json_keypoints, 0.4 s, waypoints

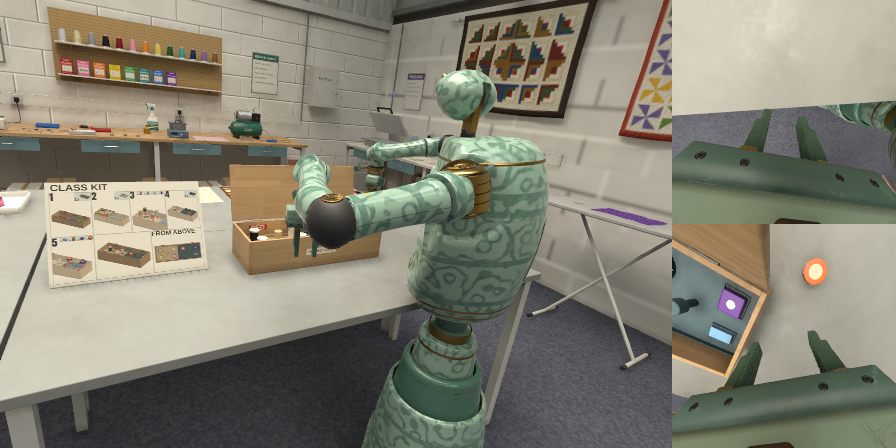R 379 -474 982, 0 0 -100, -1 -100 0, 65. L 413 210 992, 0 0 -100, -87 -49 0, 36. Base. Camera 111 1054 1368, 25 -92 -31, -95 -29 10
{"right": {"points": [378.8, -474.5, 1101.5, 379.4, -431.8, 981.7, 378.9, -516.6, 981.4]}, "left": {"points": [413.1, 210.1, 1112.2, 389.1, 195.9, 992.1, 437.8, 223.6, 992.2]}, "base": [0.0, 0.0, 0.000]}

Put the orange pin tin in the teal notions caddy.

{"right": {"points": [374.1, -515.3, 1090.8, 362.1, -472.5, 971.0, 385.7, -557.1, 970.6]}, "left": {"points": [413.1, 210.1, 1112.1, 389.2, 196.0, 992.1, 437.8, 223.7, 992.2]}, "base": [0.0, -0.1, 0.000]}
